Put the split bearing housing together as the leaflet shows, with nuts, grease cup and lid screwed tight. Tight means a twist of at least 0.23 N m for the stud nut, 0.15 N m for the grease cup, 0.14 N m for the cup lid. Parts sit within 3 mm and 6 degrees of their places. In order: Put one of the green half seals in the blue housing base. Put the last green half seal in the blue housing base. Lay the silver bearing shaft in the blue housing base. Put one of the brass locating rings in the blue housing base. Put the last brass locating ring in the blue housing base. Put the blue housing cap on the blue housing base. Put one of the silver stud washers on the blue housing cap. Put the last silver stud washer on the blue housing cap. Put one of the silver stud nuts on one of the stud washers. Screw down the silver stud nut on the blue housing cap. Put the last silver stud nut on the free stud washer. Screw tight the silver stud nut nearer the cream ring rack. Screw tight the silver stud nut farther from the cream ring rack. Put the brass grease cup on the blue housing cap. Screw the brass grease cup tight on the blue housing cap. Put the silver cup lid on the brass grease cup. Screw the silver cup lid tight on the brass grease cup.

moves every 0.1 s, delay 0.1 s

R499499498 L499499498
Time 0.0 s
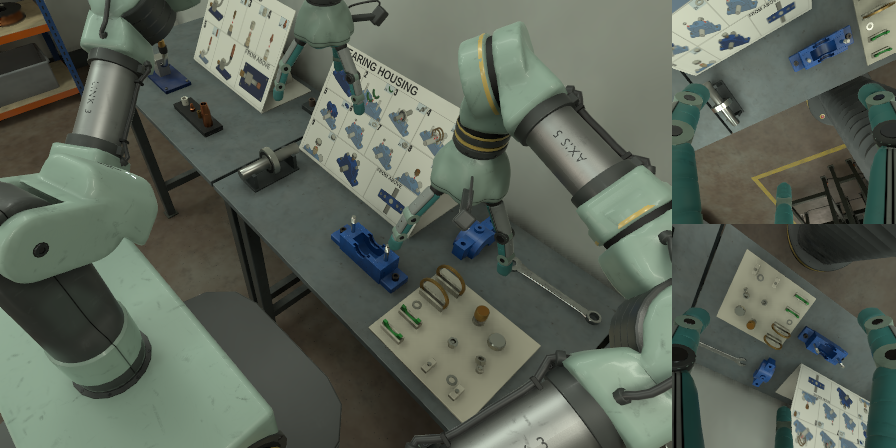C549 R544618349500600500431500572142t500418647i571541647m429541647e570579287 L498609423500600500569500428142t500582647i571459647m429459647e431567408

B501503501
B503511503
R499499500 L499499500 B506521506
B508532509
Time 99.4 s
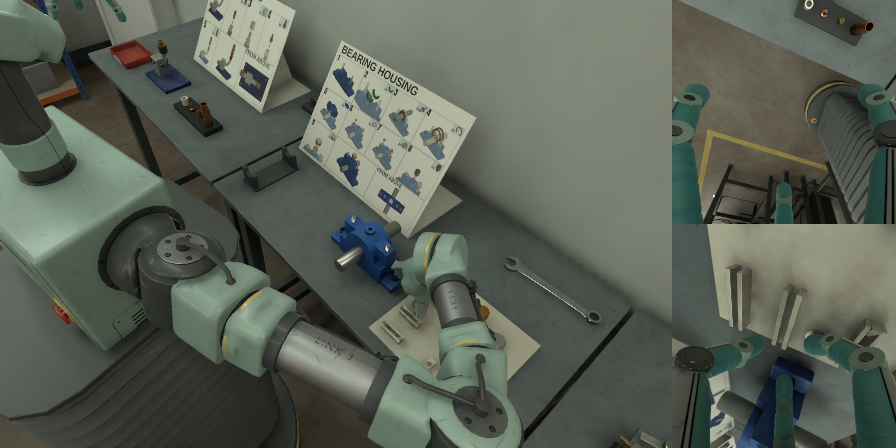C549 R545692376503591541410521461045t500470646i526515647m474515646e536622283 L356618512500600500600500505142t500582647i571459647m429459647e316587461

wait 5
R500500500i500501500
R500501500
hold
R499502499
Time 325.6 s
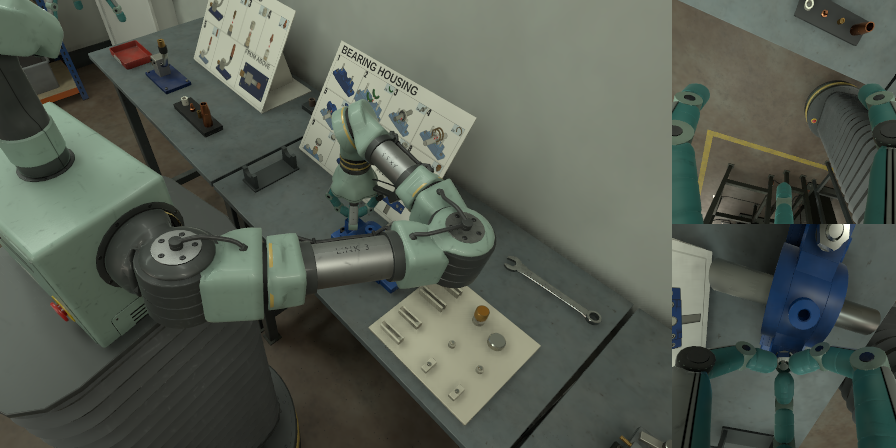C549 R512679409500600500411500454015t500484630i512507629m486508630e545625347 L355618512500600500600500505142t500582647i571459647m429459647e316588461

Ri504503503
Ri504503504
Ri505503505
hold
hold
R500502498i505503506
R500503498i506504506
hold
hold
R500504498i507504507
R501505498
Ri508505508
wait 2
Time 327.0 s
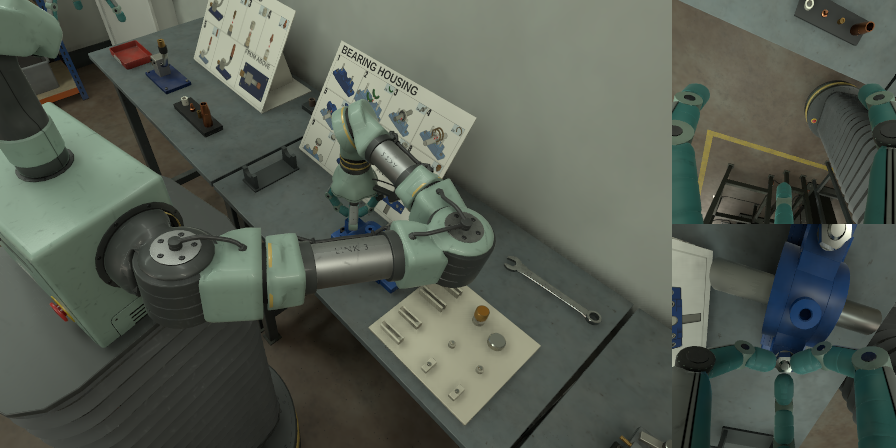C549 R512679409500600500411501454016t500483631i513508629m486508631e545625347 L355618512500600500600500505142t500582647i571459647m429459647e316588461

Rt500503502i501501506m503498502
Ri500500504
Rt500504501i500499504m503498501
R500505500t500504500i500499504m505497500
R500505500t500499500
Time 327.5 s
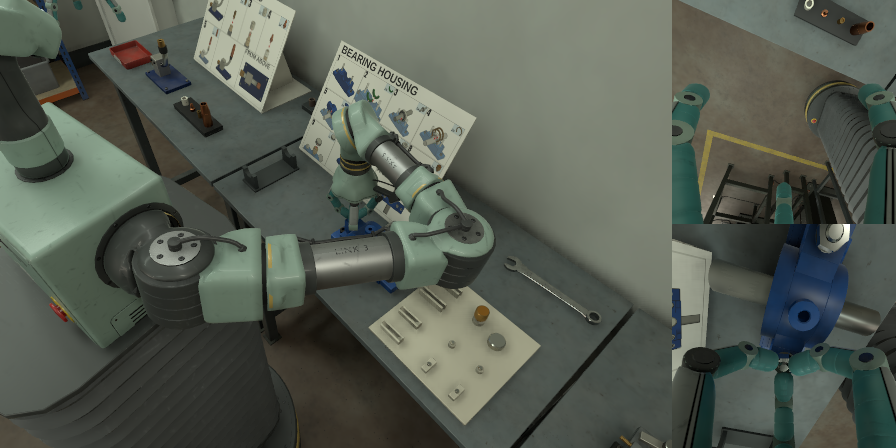C549 R512679409500600500411500454011t500486633i510507628m488507633e545625347 L355618512500600500600500505142t500582647i571459647m429459647e316588461

Rt500500499i504502504m501499499
Rt500503498i501500502m504498496
Rt500506498i498499501m507496495
Rt500506497m507496495
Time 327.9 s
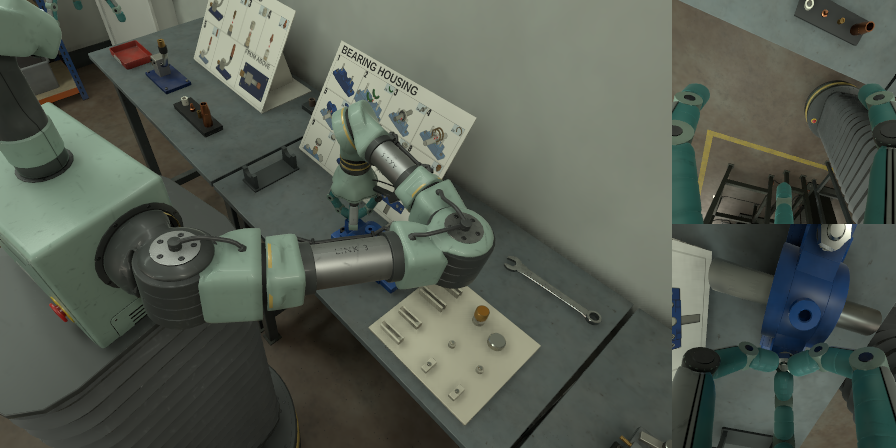C549 R512679409500600500411500454010t500487632i511506628m489506632e545626347 L355618512500600500600500505142t500582647i571459647m429459647e316588461

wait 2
R500502498t500503499i498499501m504497498
R500499498t500501500i499499500m501499500
R500497498t500499501i500500499m499501501
R500496498t500497500i502501499m498502500
Rt500496500i503502500m497502500
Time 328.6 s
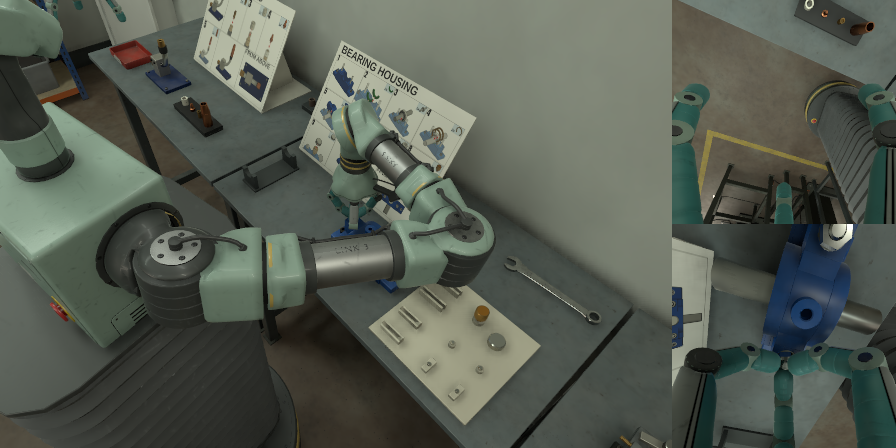C549 R512678409500600500411500454009t500487632i511506628m489506632e545625347 L356618512500600500600500505142t500582647i571459647m429459647e316588461

Rt500495500i504502501m495503500
Rt500496500i503502502
R500500499i502501503
R500502499i502501503m498501500
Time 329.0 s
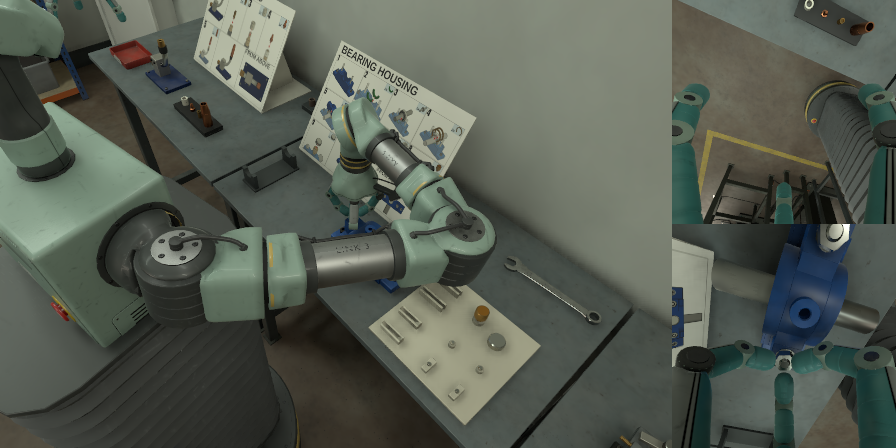C549 R512678409500600500411500454019t500482632i515509629m485509632e545625347 L355618512500600500600500505142t500582647i571459647m429459647e316588461

R500504499t500499501m499501501
R500505498i501501502
R500504498
R500503498
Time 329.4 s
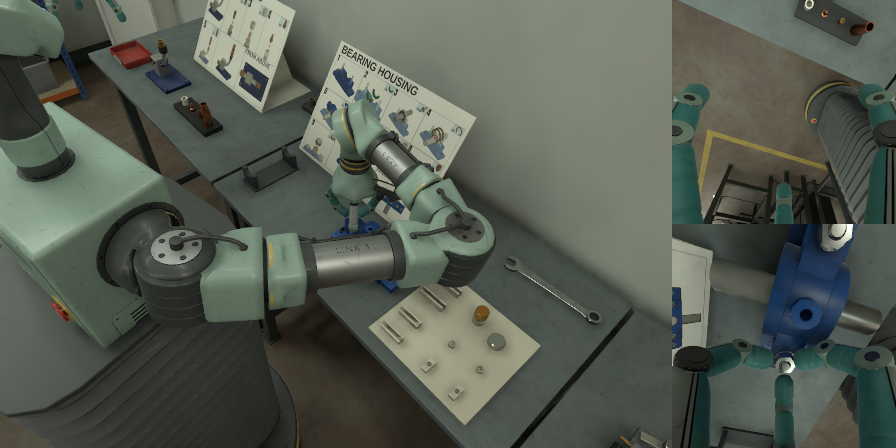C549 R512679409500600500411500454023t500480633i516510632m484510633e545626347 L356618512500600500600500505142t500582647i571459647m429459647e316588461

R500502498
hold
hold
Rt500504500i497498500m503498500
Rt500505500i496497500m504497500
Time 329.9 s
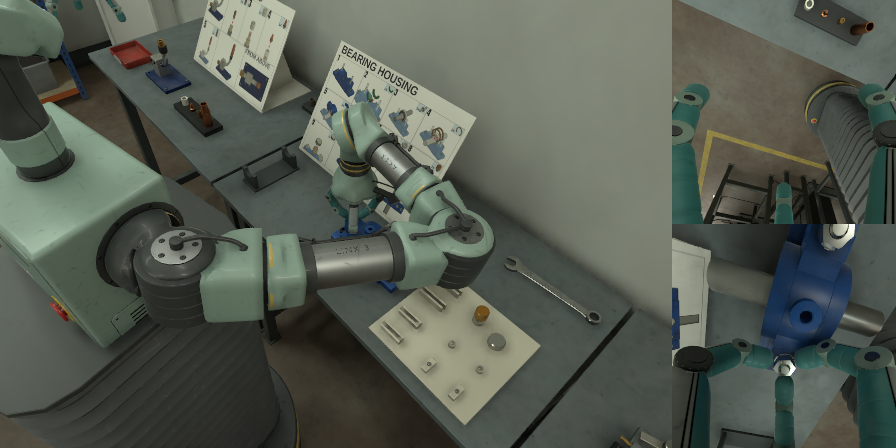C549 R512680409500600500411500454021t500481633i516510633m484510633e545626347 L355618512500600500600500505142t500582647i571459647m429459647e316588461

R500501499t500505500i496497500m504497500
Rt500504500i496497500m504497500
Rt500504500i496497500m504497500
Rt500505500i495497500m505497500
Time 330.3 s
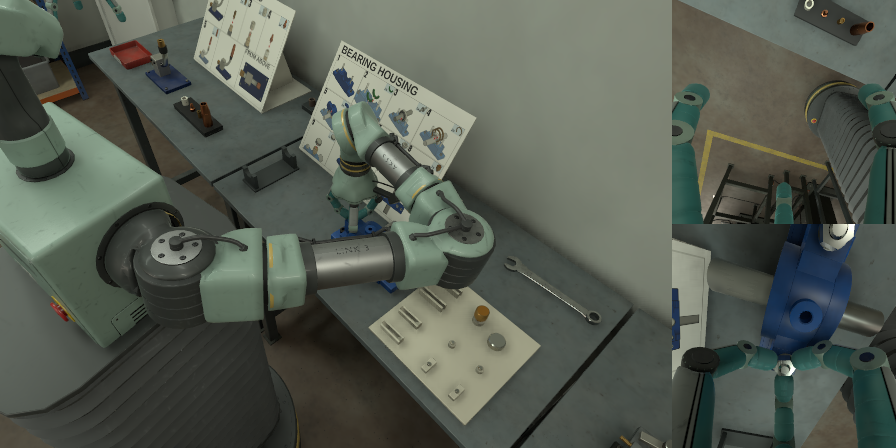C549 R512679409500600500411501454015t500485634i514508633m487507633e545626347 L355618512500600500600500505142t500582647i571459647m429459647e316588461

Rt500506499m505497499
Ri494496499m506496499
Rt500507498i493496498m507496498
hold
Rt500508498i493495498
Rm508495497
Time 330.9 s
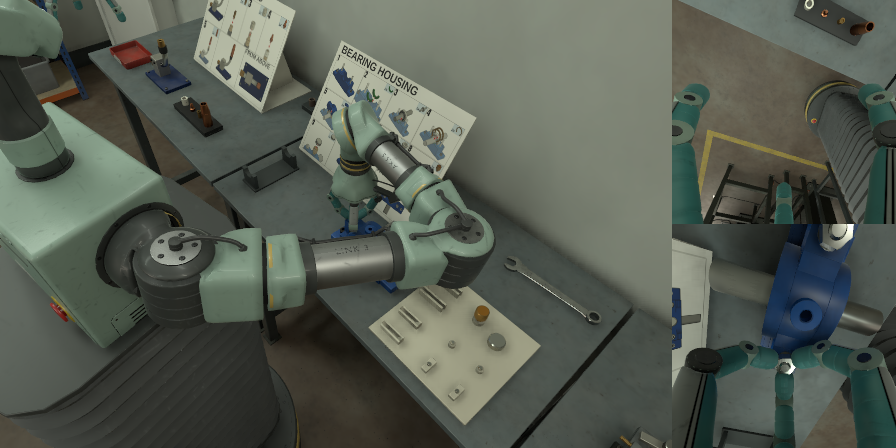C549 R512679409500600501411501454014t500486636i514509636m488508636e545626347 L355618512500600500600500505142t500582647i571459647m429459647e316588461

Rt500508497i492495497
R500499499500500500500t500509497
hold
R500500499
Rt500510496i491494496
R500499498
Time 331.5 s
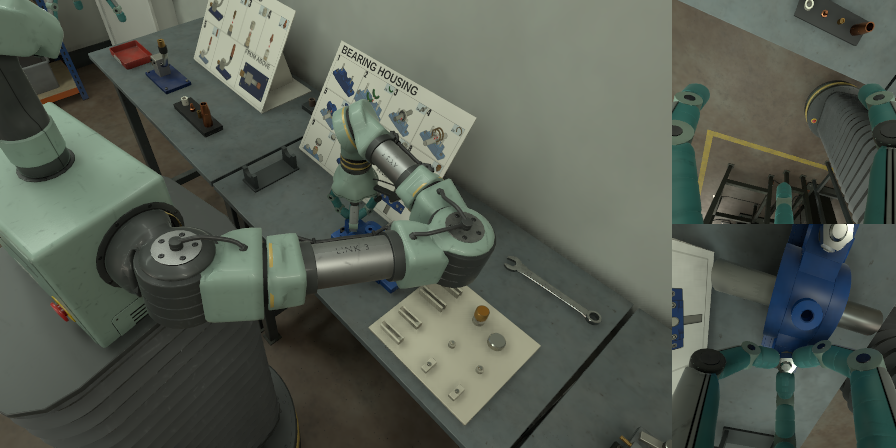C549 R513678409501600501411501454014t500487637i514510637m488509637e545625347 L356618512500600500600500505142t500582647i571459647m429459647e316588461

Ri493495496m505495496
Rt500508494i492494494m508493494
Ri491493493m509493493
hold
R499500498i492494494m508494494
R499503498t500503495i496497495m503497495
R498505498500500501500t500497497i501500496m498500496
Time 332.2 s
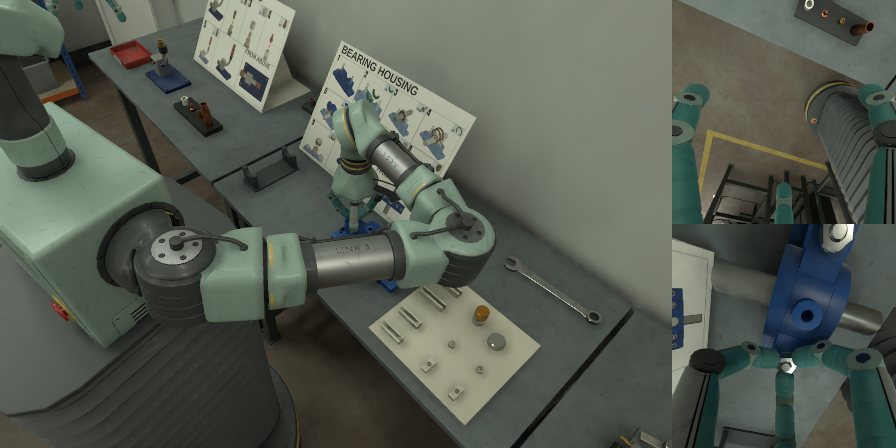C549 R513679409501600500411501454014t500486637i514509636m488508636e545625347 L356618512500600500600500505142t500582647i571459647m429459647e316588461

Rt500494498i502501497m496502497
Rt500494498i503502498m495502498
Rt500495499m497502499
Rm498501500
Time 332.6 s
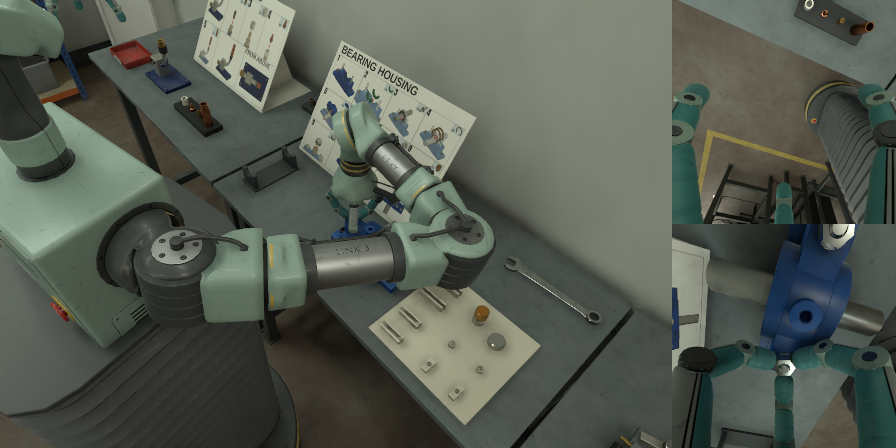C549 R512680409500600500411500454020t500482633i516509632m485509633e545626347 L356618512500600500600500505142t500582647i571459647m429459647e316588461

Rt500498500
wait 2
R501499499
Rt500502499i498499499m503498498
Rt500505499i495497498m506497497
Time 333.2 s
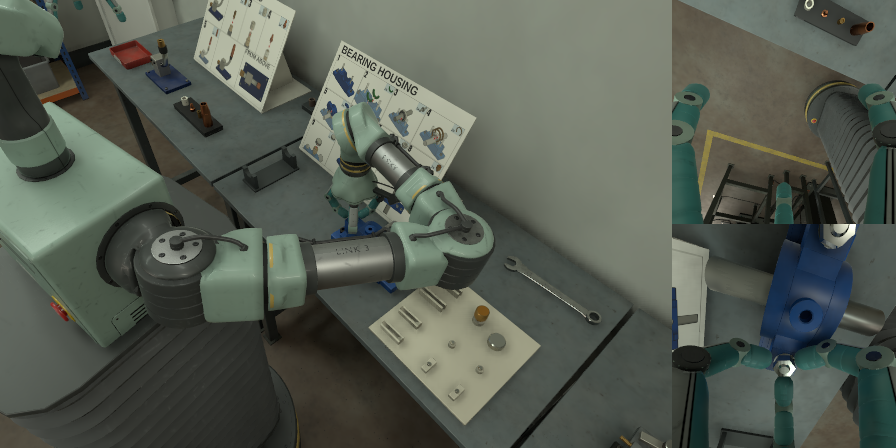C549 R512680409500600500411500454023t500479632i517510631m483509632e545626347 L356618512500600500600500505142t500582647i571459647m429459647e316588461

Rm506497497
R500499498t500499502i502501502m499501501
hold
hold
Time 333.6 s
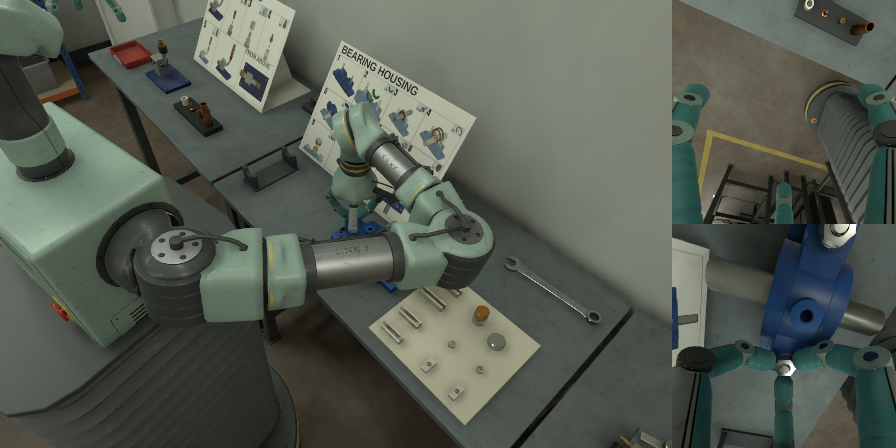C549 R512680409500600500411500454020t500482632i515509632m484509632e545626347 L355618512500600500600500505142t500582647i571459647m429459647e316588461

hold
R500499499
R500498499
R500497499
R500497498i501501501
R500497498
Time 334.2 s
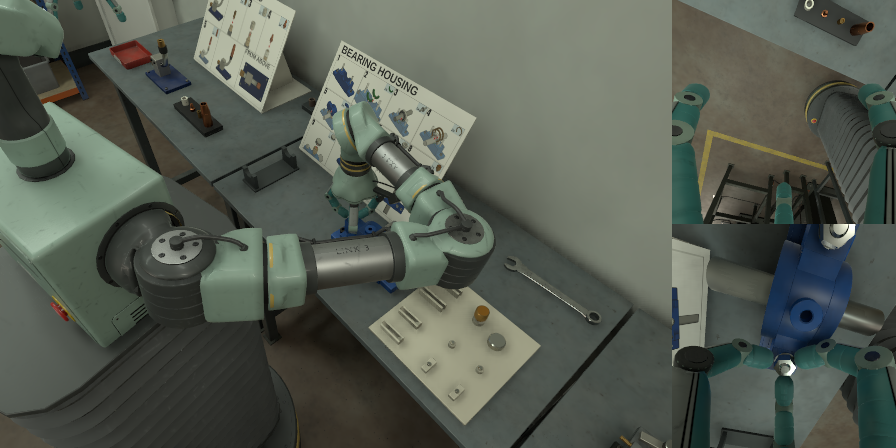C549 R512679409500600500411500454023t500480633i517510633m483510633e545626347 L356618512500600500600500505142t500582647i571459647m429459647e316588461

hold
hold
hold
Rt500505500i496497500m504498500
Ri495497500m504497500
